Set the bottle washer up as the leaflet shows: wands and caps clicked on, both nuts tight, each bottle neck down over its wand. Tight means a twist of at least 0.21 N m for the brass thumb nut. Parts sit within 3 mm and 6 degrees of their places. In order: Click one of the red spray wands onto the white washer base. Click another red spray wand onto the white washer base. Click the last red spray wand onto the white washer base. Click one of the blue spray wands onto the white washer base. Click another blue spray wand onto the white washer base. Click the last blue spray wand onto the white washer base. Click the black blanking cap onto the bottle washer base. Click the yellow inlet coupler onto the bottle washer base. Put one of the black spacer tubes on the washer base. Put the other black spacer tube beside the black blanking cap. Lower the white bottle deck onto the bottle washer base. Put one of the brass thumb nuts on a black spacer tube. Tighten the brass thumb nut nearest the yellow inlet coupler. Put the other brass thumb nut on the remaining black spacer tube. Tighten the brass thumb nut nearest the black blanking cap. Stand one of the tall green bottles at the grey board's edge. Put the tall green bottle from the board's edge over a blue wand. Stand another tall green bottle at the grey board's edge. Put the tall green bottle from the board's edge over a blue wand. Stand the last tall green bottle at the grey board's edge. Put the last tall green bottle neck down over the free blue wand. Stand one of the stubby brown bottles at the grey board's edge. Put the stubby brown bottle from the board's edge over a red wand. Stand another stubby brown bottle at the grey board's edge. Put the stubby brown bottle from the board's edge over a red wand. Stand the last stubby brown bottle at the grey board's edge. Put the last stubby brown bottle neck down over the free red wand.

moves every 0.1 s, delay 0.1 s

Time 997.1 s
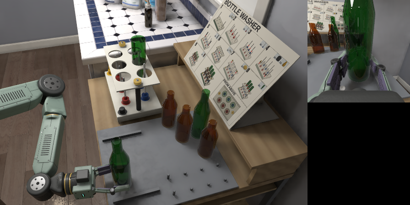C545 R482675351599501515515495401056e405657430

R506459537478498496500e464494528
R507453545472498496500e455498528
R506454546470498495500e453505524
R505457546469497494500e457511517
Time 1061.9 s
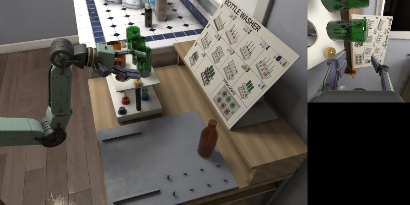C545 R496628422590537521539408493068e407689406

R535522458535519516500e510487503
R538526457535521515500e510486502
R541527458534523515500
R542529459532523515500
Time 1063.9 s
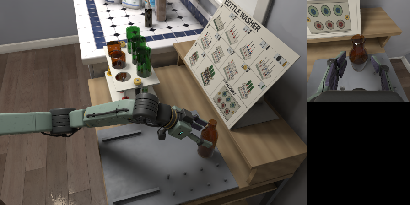C545 R550667382577563512516501401068e425669398

R513511501
R506505500
hold
hold
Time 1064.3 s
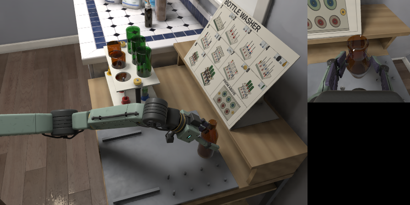C545 R554670383577562512516500401068e426668397

R500500500500500500478
hold
hold
hold
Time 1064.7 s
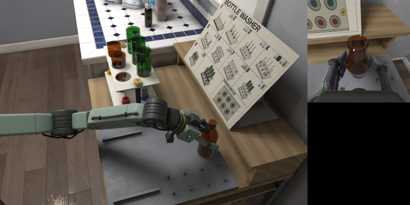C545 R554670383577562512516501401057e426668397

hold
hold
hold
hold
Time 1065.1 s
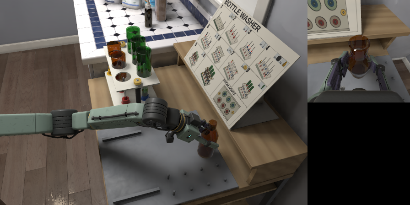C545 R554670383577562512516501401055e426668397

hold
hold
R498489498
R494478496
R483471491500499499500
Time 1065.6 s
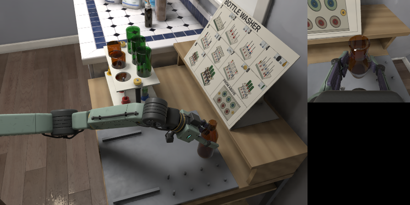C545 R553665382577562512515500401055e427667397

R472474487500498500500e496501507
R464480483500498500500e493506508
R459486481500498500500e492511506
R455490480500497501500e491514504
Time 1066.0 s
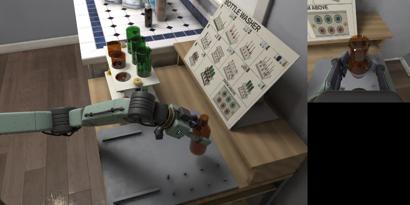C545 R540656376578562514518500402055e424670400

R452492478500497501500e492513502
R452495479
R454498480500498501500
R453500479499497501500
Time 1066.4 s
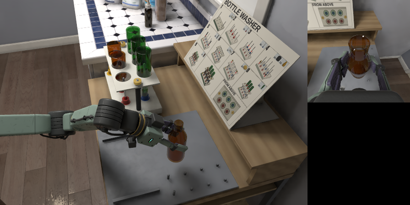C545 R520653366577561517521500402055e420676400

R453501479500497501500
R454504480500497501500e495510496
R455507480500497501500e495511496
R458510481500497500500e497495512
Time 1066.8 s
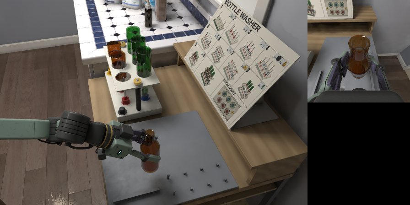C545 R499654357576562520525500403055e418682398

R460513480e500464537
R468518487500498501500e499461540
R478524494e494484521
R490523497e492505506
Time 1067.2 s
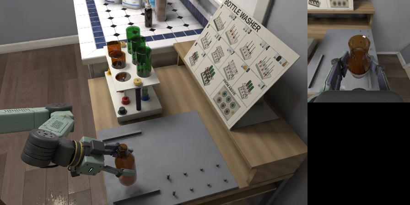C545 R484661350576561523528500404055e416672411

R497517500e493508503
R500510501
hold
hold
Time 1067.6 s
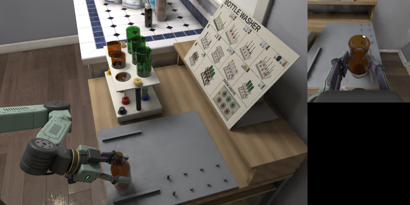C545 R482667350575562522528500404055e414674412

R500502500
R500505501
R500506501
R500504501
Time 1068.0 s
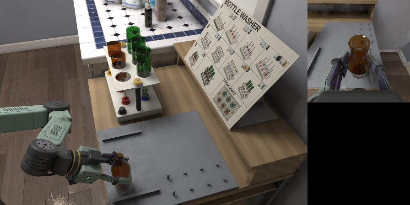C545 R482669350575562522528500404055e413675412

R500502500
hold
hold
R500500500
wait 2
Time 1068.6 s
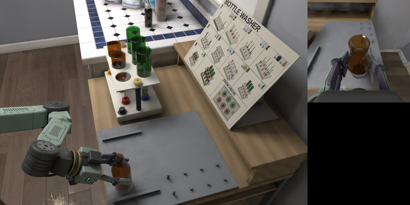C545 R482670350575562522528500404055e413675412

hold
R500500500500500500522
hold
hold
hold
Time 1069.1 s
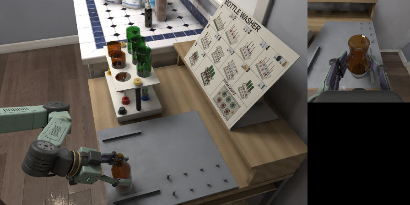C545 R482670350575562522528500404070e413675412

hold
hold
R500500500500500498500
R500501500502499493500
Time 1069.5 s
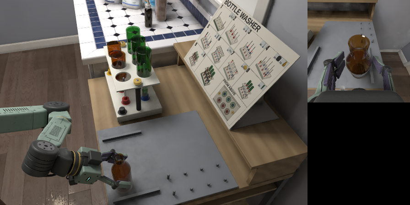C545 R482669350576561522528500404077e413676412

R501504501504499486500
R501508501506500480500
R500512500507500477500e482505516
R500517499507500475500e484502514
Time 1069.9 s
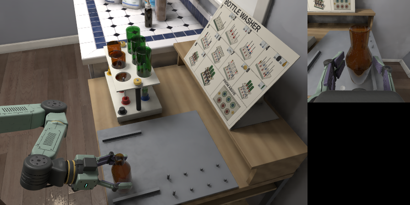C545 R483673350589536527529500404077e406678417

R501521500507500475500e486504511
R500523500506500479500e490505505
R498522499504500485500e494505501
R498518499503500491500
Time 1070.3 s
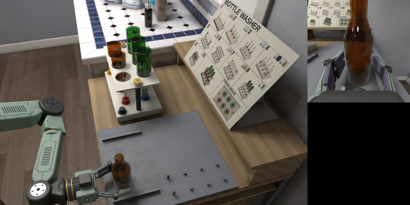C545 R482682350596504529529500404077e402680420

R499512499
R500505499500500499500
hold
hold
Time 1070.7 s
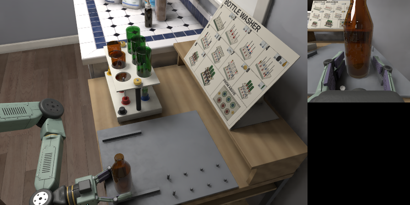C545 R482686350596500529529500404077e401681419

hold
hold
hold
R501500501
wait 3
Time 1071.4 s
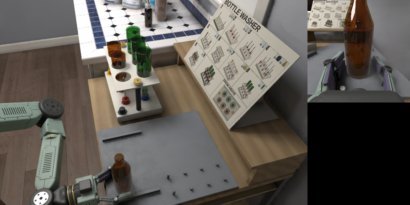C545 R483685350596500529529500404077e401681420

R500499500500500500469
hold
hold
hold
hold
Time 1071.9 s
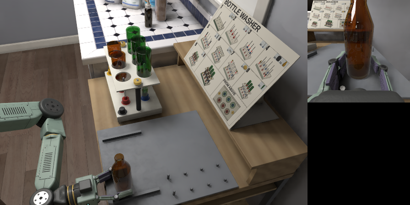C545 R483685350596500529529500404056e401681420

hold
hold
hold
hold
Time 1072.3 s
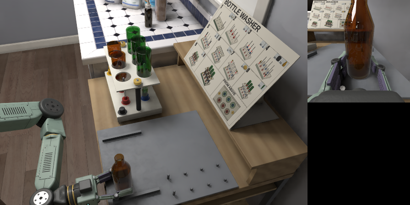C545 R483685350596500529529500404055e401681420

hold
R500488500
R499473500501500501500
R500460505507499504500e510480506
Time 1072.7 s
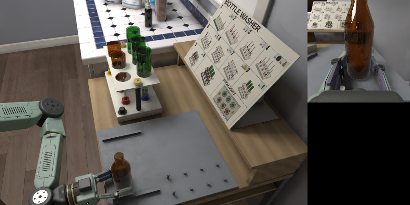C545 R482680350596501529529501404055e402680420

R502450512514499507500e514467511
R504444520521499511500e512455516
R504441527527498514500e509446519
R503442530530499516500e503439521
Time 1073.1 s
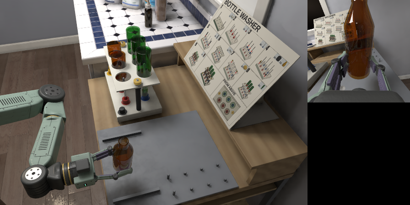C545 R484653360594509533527541413055e407660427

R501444531532500517500e495435522
R499444533532501518500e486434522
R495441534534502519500e476431522
R492444533534504519500e466434519
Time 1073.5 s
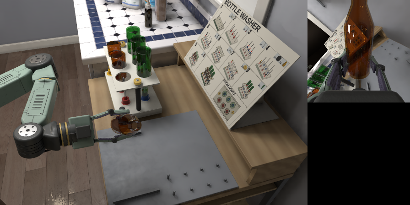C545 R483631373592517537509579440055e401631436

R491448534534505519500e457437517
R489454538535507518500
R487461540534509517500
R489468543535510515500
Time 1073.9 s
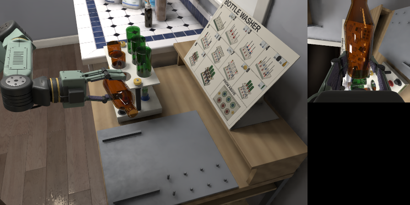C545 R478611389589524538479597488055e378608443

R491471546537512514500
R493478545536512511500
R495483547538511509500e440491501
R498492547539510508500
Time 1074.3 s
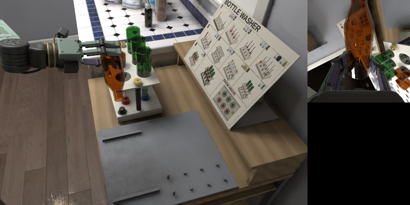C545 R475600409591521535464581546055e350601445

R501499546539508507500
R503504546540505506500e473513503
R504508544540503505500e482515504
R505513538536501504500e487508501
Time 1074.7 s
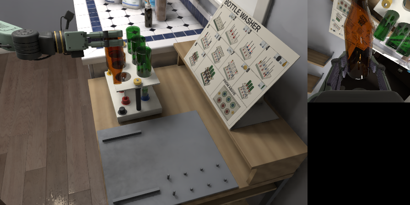C545 R475601429593509536463536586055e337604445

R505516532532499504500e493506501
R504517522522498503500e499509503
R503518513513499502500e501510504
R501516505e501511504
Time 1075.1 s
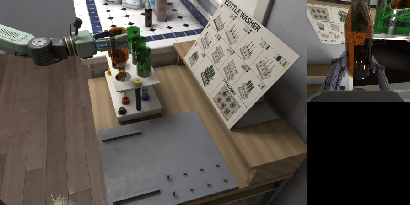C545 R477610440592500539461501592055e335608446

R500513501501500500500e502510503
R500508500e502506502
Re501501500
hold
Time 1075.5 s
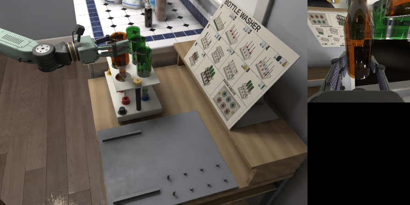C545 R477613440592500539461500592055e336611447

R500499500
R500501500
R500510501
R500519502501500500500
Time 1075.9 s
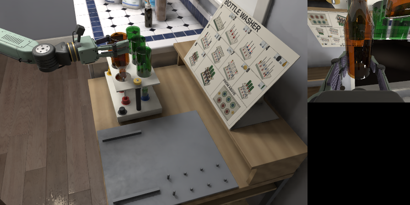C545 R477615440592500539461501592055e336612448

R500526501
R499530499
R499532499
R500532500
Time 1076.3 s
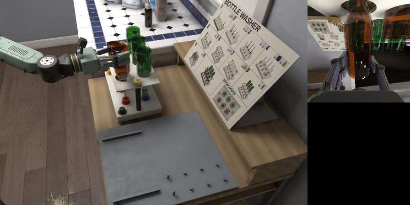C545 R477627440592500539461500592055e336623450

R500532500
R500530500
R500522500
R500515500
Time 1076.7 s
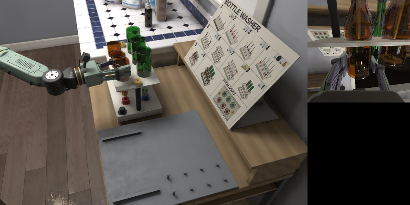C545 R477640440592499539461500592055e337634451

hold
R500501500
hold
hold
R500502500
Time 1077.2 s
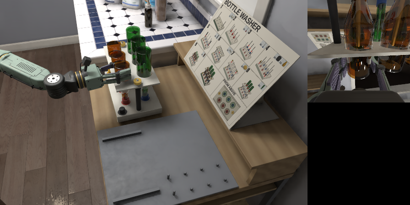C545 R477642440592500539461500592055e337635451

R501503500
R501504500
R500505500
R500503500
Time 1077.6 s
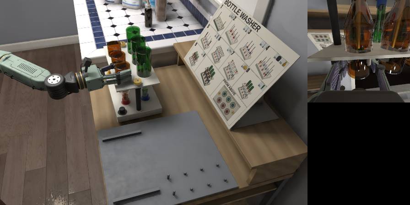C545 R477643440592500539461500592055e337637451

hold
hold
R500500500500500500514
R500500500500500500511
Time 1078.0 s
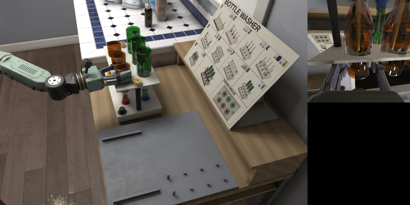C545 R477644440592500539461500592055e337637451

hold
hold
hold
hold
R500498500
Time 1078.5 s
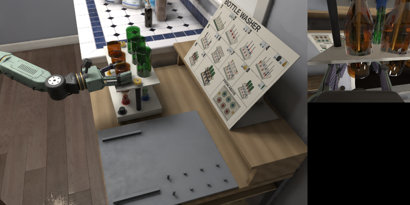C545 R477644440592500539461500592066e337637451

R500488499
R500477499
R498471498
R494468496
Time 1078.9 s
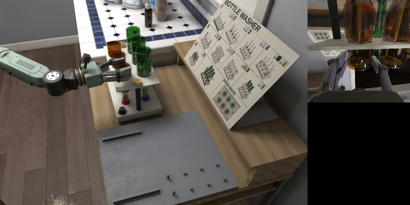C545 R477636440592500539461500592066e337630451

R485470492
R476475489
R470482487
R468489487
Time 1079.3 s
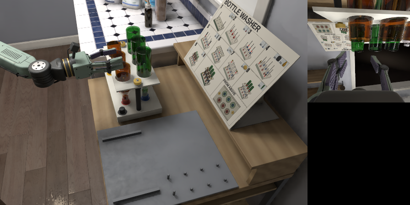C545 R467624435592500539461500592066e328620448

R473493490
R480495494
R489497497
hold
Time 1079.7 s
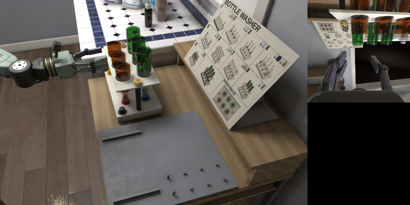C545 R458622432592500539461500592066e319618444

hold
hold
hold
hold
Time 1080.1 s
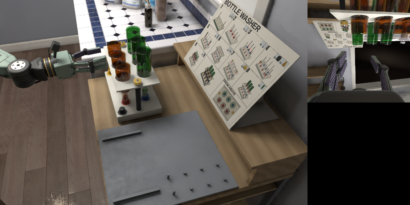C545 R458622432592500539461500592066e319618444

hold
hold
hold
hold
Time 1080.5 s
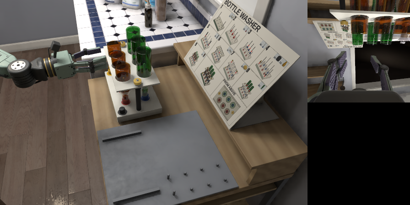C545 R458622432592500539461500592066e319618444

hold
hold
hold
hold
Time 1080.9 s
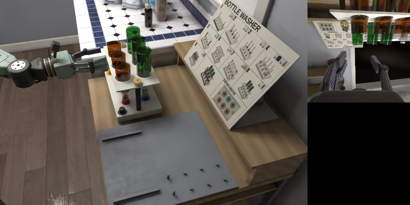C545 R458622432592500539461500592066e319618444

done
